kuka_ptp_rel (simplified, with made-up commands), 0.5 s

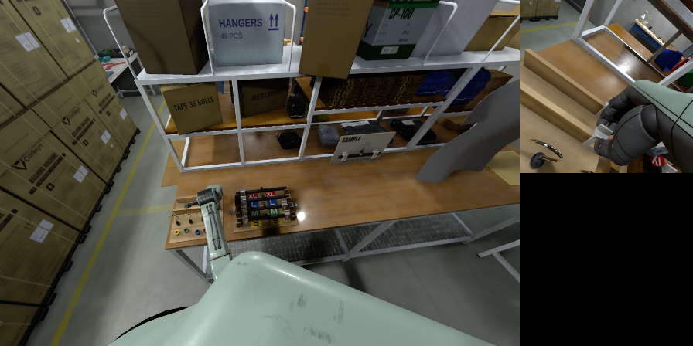R joints 49 15 88 -8 -67 13, 474 -465 76, 0 0 -100, 48 -88 0, 17, tips 19 37 148, 31 72 150, 8 73 150, -13 48 76. Torso joints 821. Base. Head -69 49. Camera 58 -73 911, 24 -61 -75, -93 -36 0

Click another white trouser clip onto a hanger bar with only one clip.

PTP_REL {A1 0.00, A2 0.85, A3 4.13, A4 0.25, A5 -4.93, A6 -0.72}
GRIP(2.4)
SET_ring({ring_x 0.0, ring_y 0.6, ring_z -4.7})
